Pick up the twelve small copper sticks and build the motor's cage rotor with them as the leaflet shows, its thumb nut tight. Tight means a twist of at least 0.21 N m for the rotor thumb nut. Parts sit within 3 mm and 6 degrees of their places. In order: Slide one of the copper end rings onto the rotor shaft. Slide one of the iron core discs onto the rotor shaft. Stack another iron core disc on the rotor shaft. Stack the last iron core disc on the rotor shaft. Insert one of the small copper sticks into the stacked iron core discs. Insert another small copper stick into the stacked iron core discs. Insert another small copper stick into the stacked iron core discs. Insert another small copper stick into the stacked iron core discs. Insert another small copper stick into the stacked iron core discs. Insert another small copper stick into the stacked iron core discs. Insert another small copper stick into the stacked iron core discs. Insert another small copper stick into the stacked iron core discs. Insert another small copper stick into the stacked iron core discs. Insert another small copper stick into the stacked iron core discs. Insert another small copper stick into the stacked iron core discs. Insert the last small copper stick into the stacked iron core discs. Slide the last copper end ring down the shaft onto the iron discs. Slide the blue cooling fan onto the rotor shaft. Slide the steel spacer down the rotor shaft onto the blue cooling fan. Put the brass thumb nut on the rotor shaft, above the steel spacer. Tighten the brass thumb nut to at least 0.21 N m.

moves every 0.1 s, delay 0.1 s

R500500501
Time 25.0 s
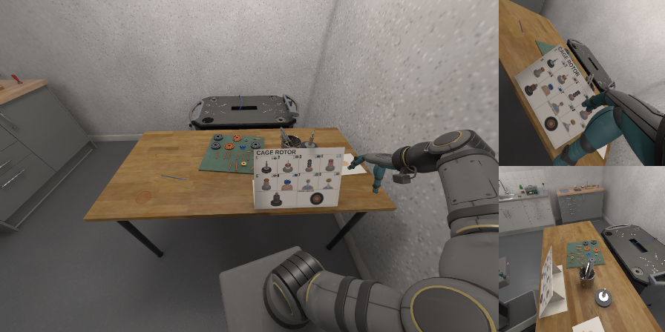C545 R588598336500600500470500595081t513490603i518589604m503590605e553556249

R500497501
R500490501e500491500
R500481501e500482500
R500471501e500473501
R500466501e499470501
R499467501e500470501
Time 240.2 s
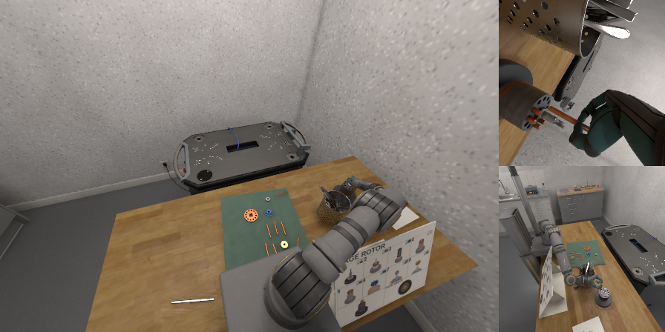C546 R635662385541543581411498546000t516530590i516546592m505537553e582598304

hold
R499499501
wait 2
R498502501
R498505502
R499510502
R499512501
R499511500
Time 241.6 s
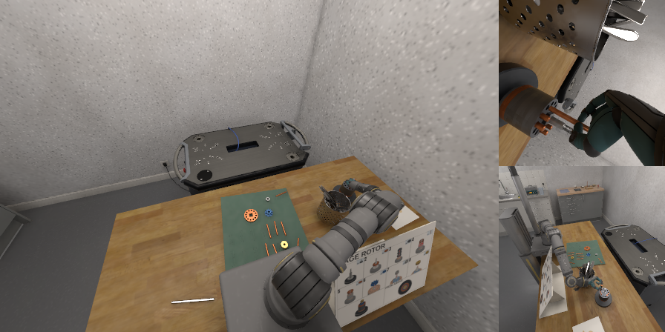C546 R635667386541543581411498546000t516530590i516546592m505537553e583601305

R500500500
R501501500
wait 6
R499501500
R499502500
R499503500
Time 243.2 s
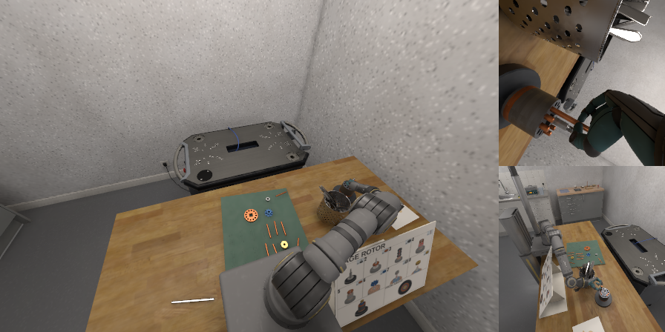C546 R635668386541543581411498546000t516530590i516546592m505537553e583603305

hold
hold
R499501500501499500500
R499504499502499500500
R499509499503499500500
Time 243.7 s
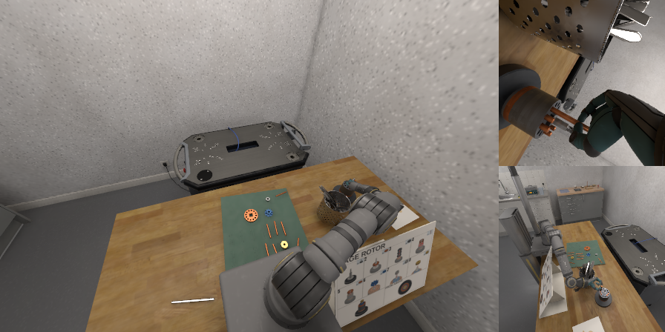C546 R635669385540542581411498545000t516530590i516546592m505537553e583604305

R499514499
R500518500
R500520500
R500515500
hold
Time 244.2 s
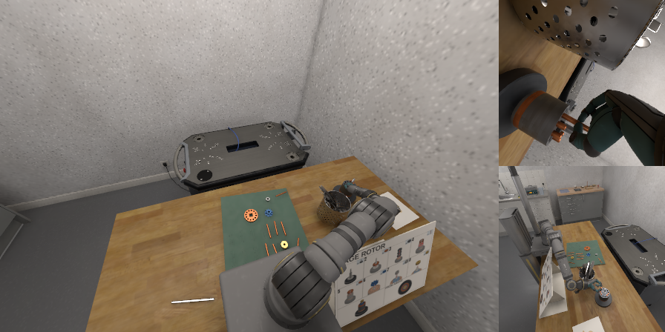C546 R635675385540541582411497545000t516530590i516546592m505537553e584609304

hold
hold
hold
Rt500504498i501496497
Rt500501499i500499499
Rt500499500i500501500
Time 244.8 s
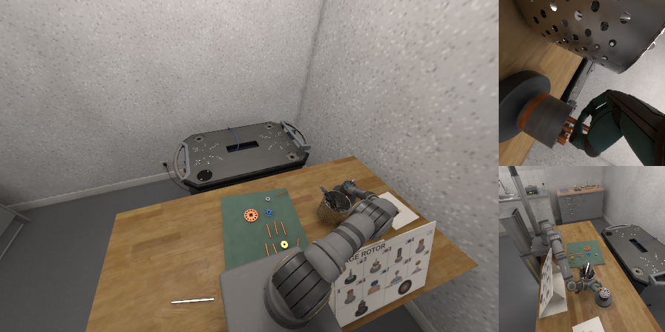C546 R635676385540541582411497545000t516530590i516546592m505537553e585610304

Rt500498500
Rt500498500i500502500
Rt500497500i500503500
Rt500495500i499507500m500499503
Rt500497500m500500505
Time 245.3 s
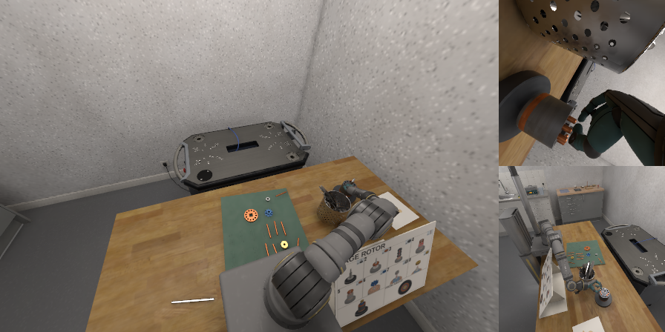C546 R635676385540541582411497545003t516528590i516549592m505537553e585610304

Rt499498500i499504500m500499506
Rm500500505
R499499500m500500504
R499493500m500500503
R499485500
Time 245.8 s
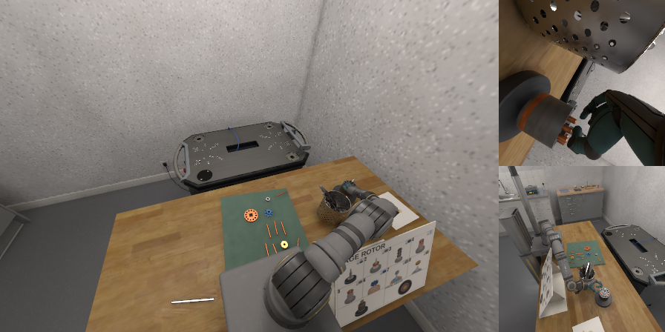C546 R635676385540541582411497545008t515525590i515554592m505536561e585610304

R499475500
R499468500
R499466501
R499469501
R499479501
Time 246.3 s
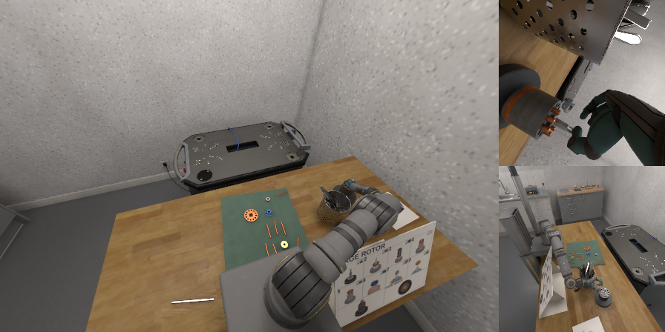C546 R635666385540541582411497545008t515525590i515554592m505536562e583601304

hold
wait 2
R500499500
hold
R499499501500500499500t500502500i500498500
R497499504500498496500i500497499
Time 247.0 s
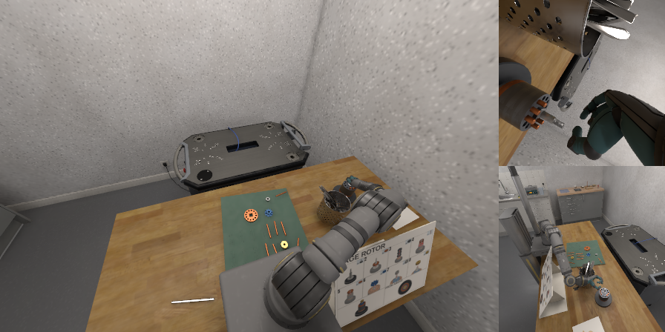C546 R635662385540541582411497545008t515525590i515554592m505536562e583599304

R495499509499495493500i500498500
R492499514498491488500i500498499
R490499519497488485500i500501500
R488498522496486482500
R486498524496484480500i500501500
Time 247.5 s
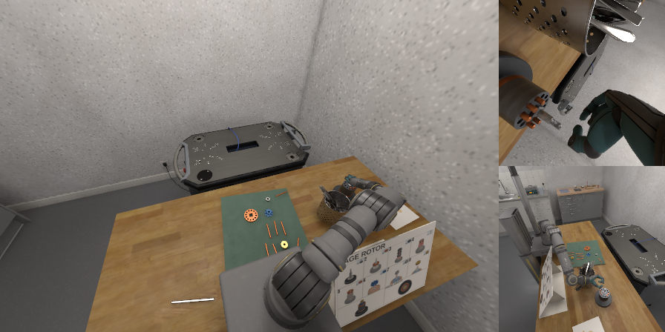C546 R633662389537538585407509537005t515527590i515552591m505536562e581601307

R486499524495484479500
R485499525495485478500
R485499525494486478500
R485500524494487477500
R485501523493489477500
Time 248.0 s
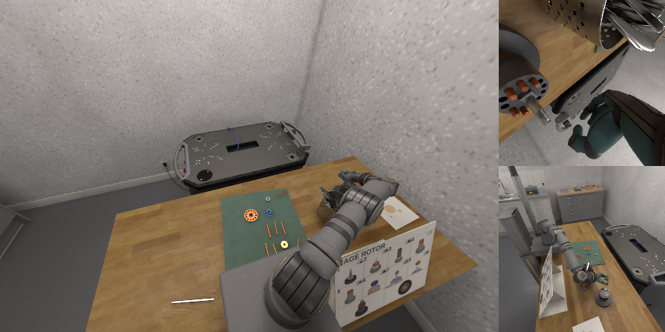C546 R628661398529534589408536516005t515527590i515552591m505536562e577604312

R485502523493490476500
R485502522493492475500
R485503521492493475500e481487513
R485505519492495475500e478485514
R485506518492497475500
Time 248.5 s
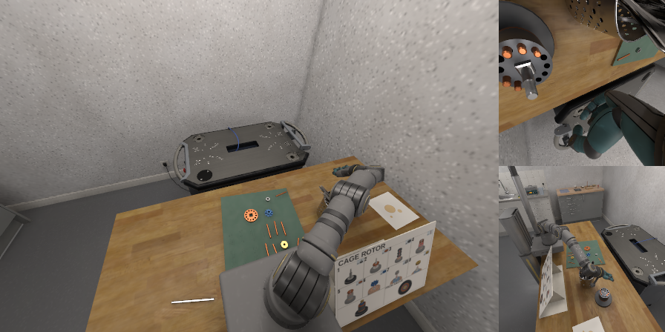C546 R622662407529534590423564501005t515527590i515552591m505536562e571601318

R484507518492497474500
R484507518493498474500
R484508518493498474500
R483509518493498474500
R483509518494498474500
